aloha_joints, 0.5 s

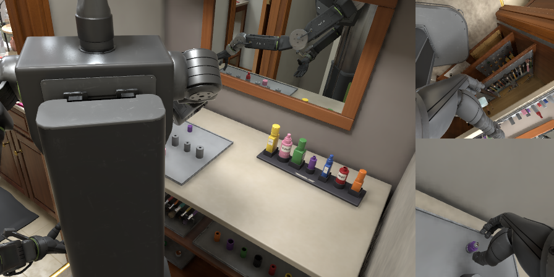R joints 43 6 -31 49 24 -49 3, 666 -106 879, 0 0 -100, 96 29 0, 36, tips 12 15 105, 20 64 106, 5 63 105, -9 34 55, -18 33 50. L joints -54 7 2 97 107 -49 55, 147 115 815, 64 -73 22, -5 25 97, 81, tips 13 10 103, 18 -89 104, 3 -90 105, -11 -90 102, -24 -88 86. Torso joints 847. Base. Camera -620 -2 1621, 78 -28 -56, -28 -96 8
[-0.942, 0.123, 0.038, 1.687, 1.862, -0.863, 0.963, 1.00, 0.013, 0.010, 0.103, 0.018, -0.089, 0.104, 0.003, -0.090, 0.105, -0.011, -0.090, 0.102, -0.024, -0.088, 0.086, 0.755, 0.106, -0.544, 0.853, 0.413, -0.861, 0.045, 0.45, 0.012, 0.015, 0.105, 0.020, 0.064, 0.106, 0.005, 0.063, 0.105, -0.009, 0.034, 0.055, -0.018, 0.033, 0.050, 0.847, 0.000, 0.000, 0.000]

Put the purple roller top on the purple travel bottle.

[-0.941, 0.124, 0.038, 1.687, 1.862, -0.863, 0.964, 1.00, 0.013, 0.010, 0.103, 0.018, -0.089, 0.104, 0.003, -0.090, 0.105, -0.011, -0.090, 0.102, -0.024, -0.088, 0.086, 0.755, 0.104, -0.545, 0.845, 0.410, -0.850, 0.044, 0.44, 0.012, 0.015, 0.105, 0.020, 0.063, 0.106, 0.005, 0.063, 0.105, -0.009, 0.034, 0.054, -0.018, 0.033, 0.050, 0.847, 0.000, 0.000, 0.001]
